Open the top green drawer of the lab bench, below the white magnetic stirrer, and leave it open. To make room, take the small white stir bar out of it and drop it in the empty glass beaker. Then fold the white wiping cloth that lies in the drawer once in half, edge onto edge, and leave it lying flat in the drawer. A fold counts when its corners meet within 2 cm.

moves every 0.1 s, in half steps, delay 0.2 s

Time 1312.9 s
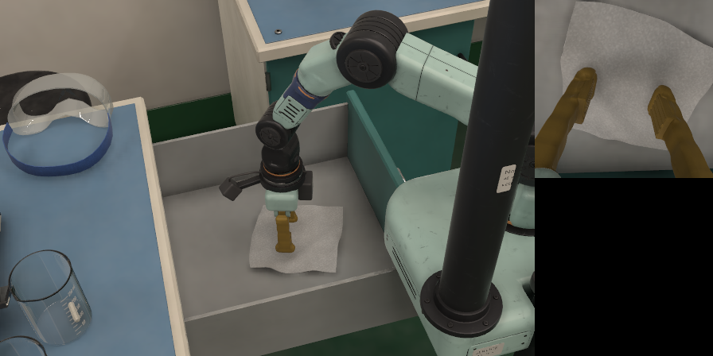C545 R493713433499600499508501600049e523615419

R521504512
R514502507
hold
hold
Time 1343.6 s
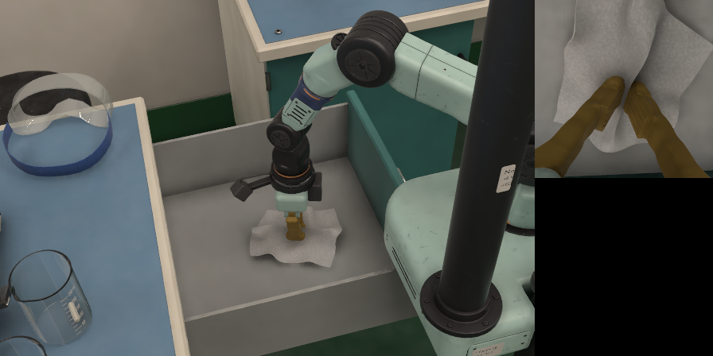C545 R496716436499600500509500600002e523617422

R502484501
R502482501
R502482501
R500484500
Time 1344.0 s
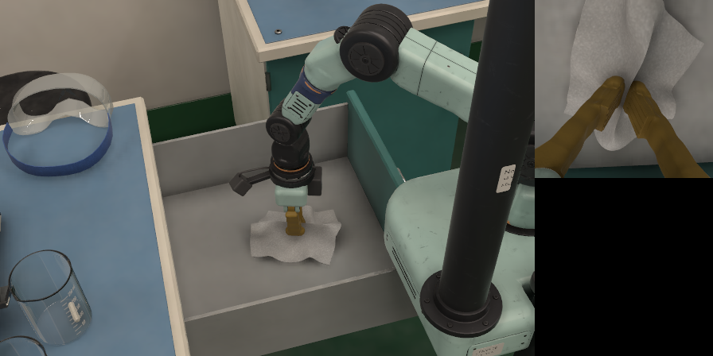C545 R496713436499600500509500600002e524615421

R499486497
R499486497
R501486498
R502486501
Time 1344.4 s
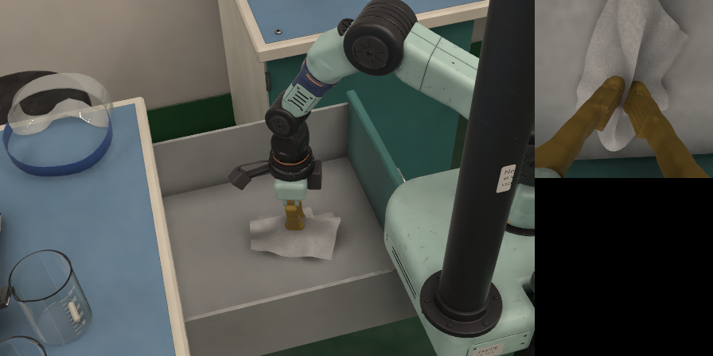C545 R496710436499600500509500600002e525612421

R502488501
R500492500
R500496500
hold
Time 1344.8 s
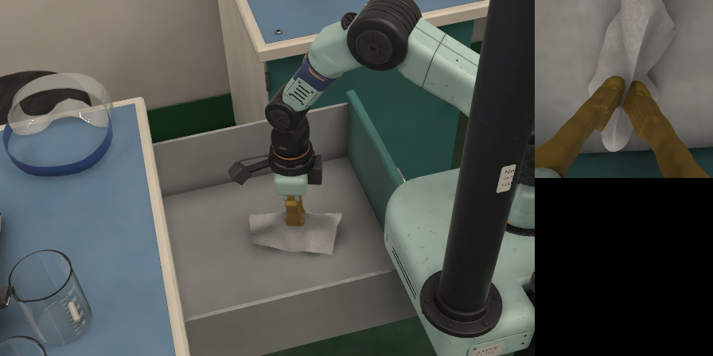C545 R496707436499600500509500600002e526610420

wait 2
R499492502
R498486504
R498484504
R501484503
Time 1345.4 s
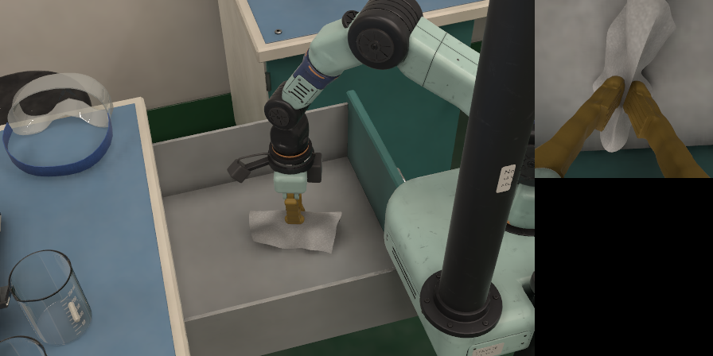C545 R496706436499600500509500600002e526609420

R502482501
R503482499
R501482498
R500482500
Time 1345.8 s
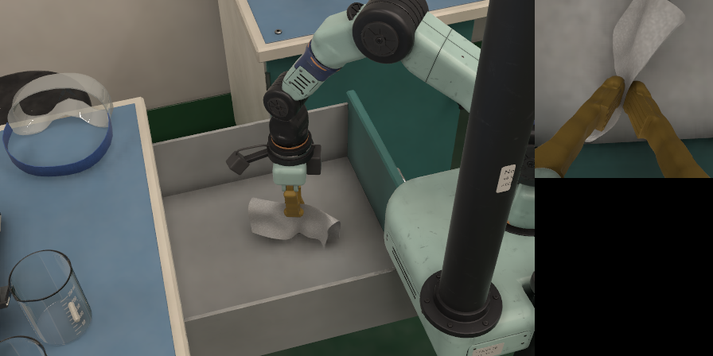C545 R496702437499600500509500600002e528607420

R500482500
R500482500
R500482500
R498482499
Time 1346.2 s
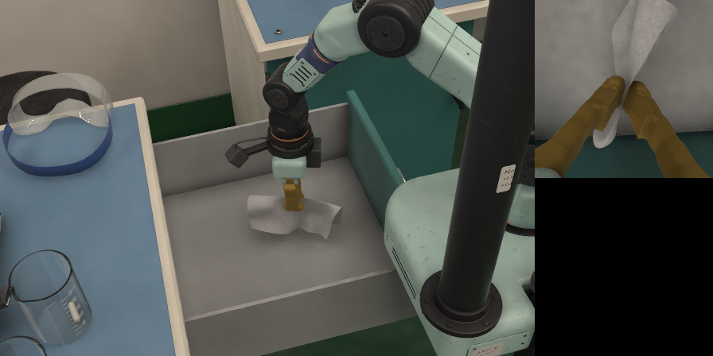C545 R496698437499600500509500600002e529605419

R498484499
R501486498
R500490500
R500492500
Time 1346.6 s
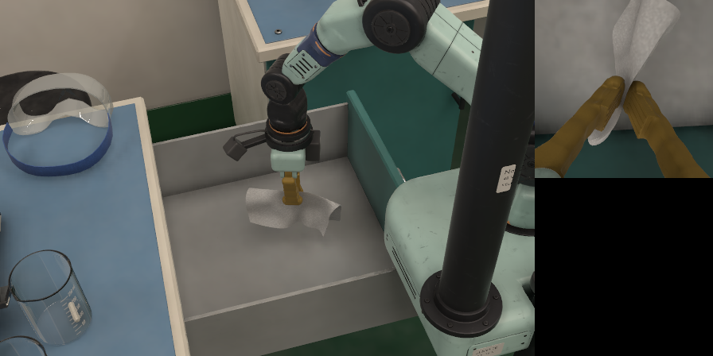C545 R496695436499600500509500600002e530603418

R500496500
hold
hold
hold
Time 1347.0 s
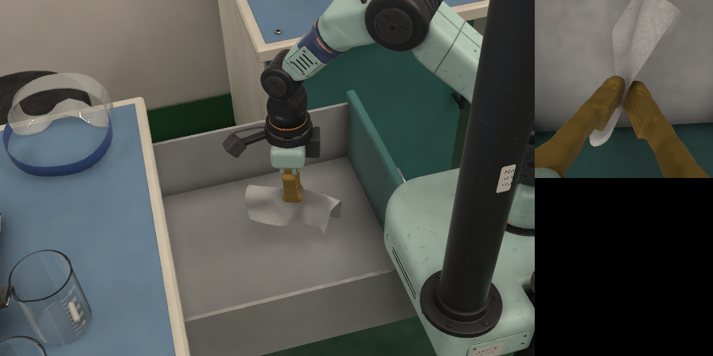C545 R496693436499600500509500600002e531602418

hold
hold
hold
hold
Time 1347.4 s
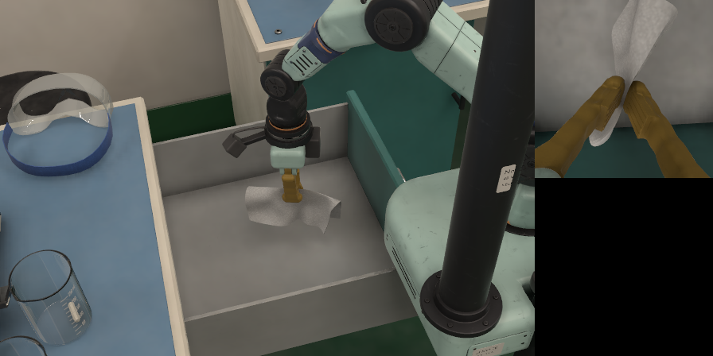C545 R496693436499600500509500600002e531602418

hold
hold
hold
hold
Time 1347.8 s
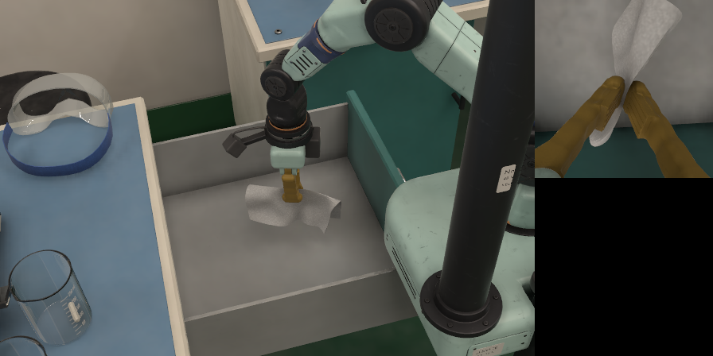C545 R496693436499600500509500600002e531602418

R499500497
R498498495
R500498491498498499500
R500500487
R497502483496500500500
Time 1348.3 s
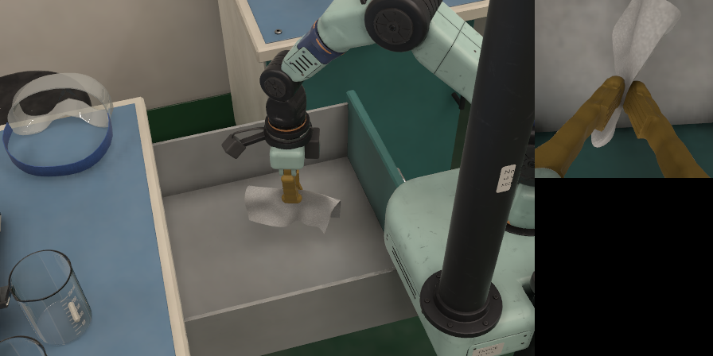C545 R496693436499600500508501600002e531602418

R493502477
R493502472495500502500
R491502467493500501500
R492500465491500500500
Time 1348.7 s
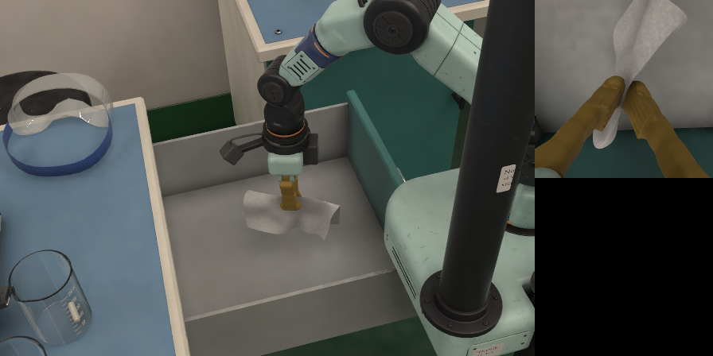C545 R495694431499600497508503600002e530602417

R492500465493500501500
R491500463493500501500
R490502460491500500500
R491502458491500500500
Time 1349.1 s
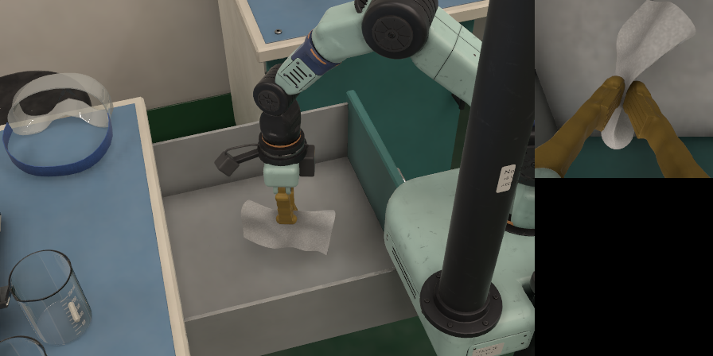C545 R493694424498600492508508599002e529602414

R492502461493500501500
R492500461493500501500
R490500464492500503500
R491500467492500503500
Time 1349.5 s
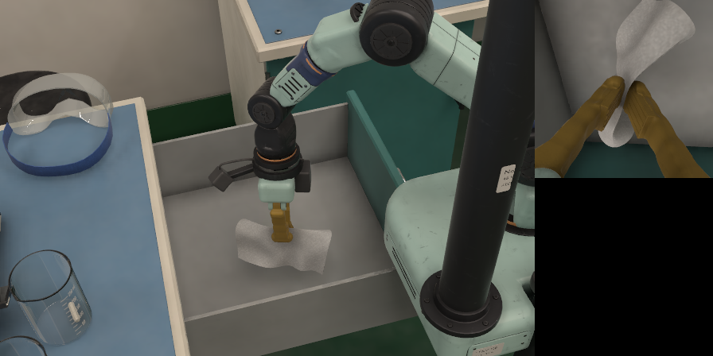C545 R491694416498599487508513599002e528602412

R493500468493500501500
R494500471494500499500
R494500475494500499500
R497500479
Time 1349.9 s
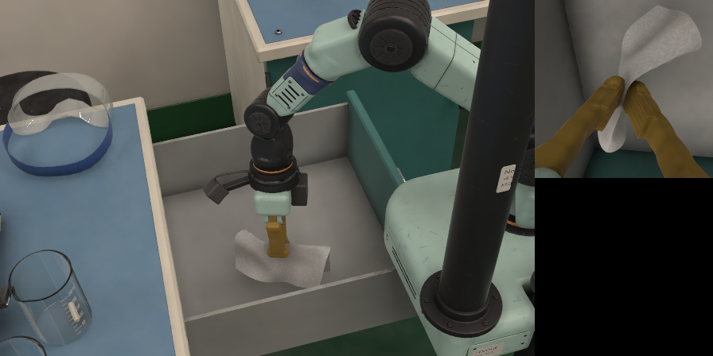C545 R490694409498598483508518598002e527602409

R497500483495500502500
R499502488
R501502494
hold
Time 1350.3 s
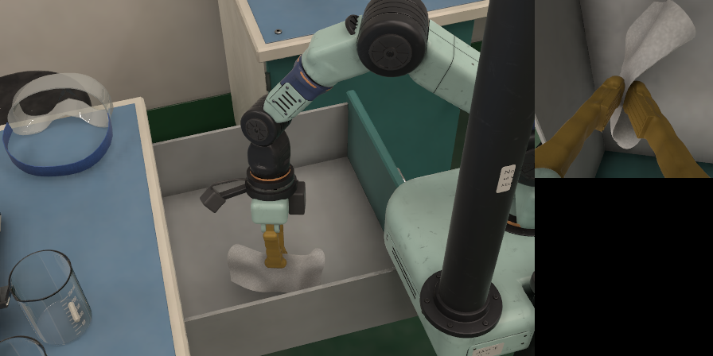C545 R489695404497598479508521597002e526602408

hold
hold
hold
hold
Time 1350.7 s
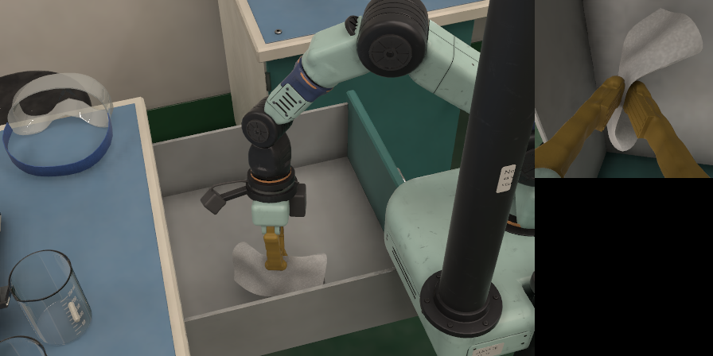C545 R489695404497598479508521597002e526602408

hold
hold
hold
hold
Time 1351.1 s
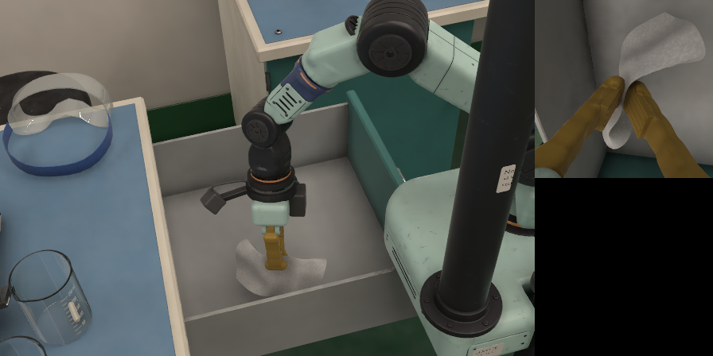C545 R489695404497598479508521597002e526602408

hold
hold
hold
hold
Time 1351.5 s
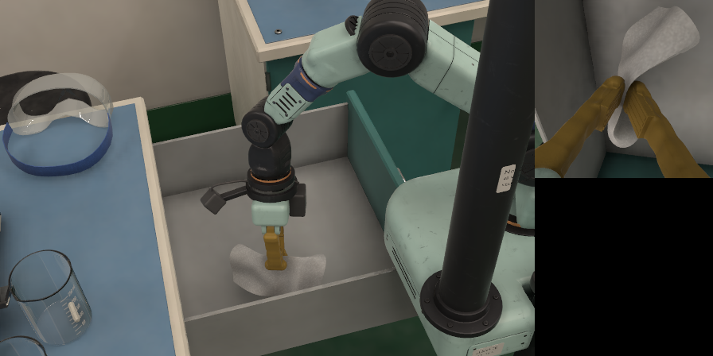C545 R489695404497598479508521597002e526602408

hold
hold
hold
hold
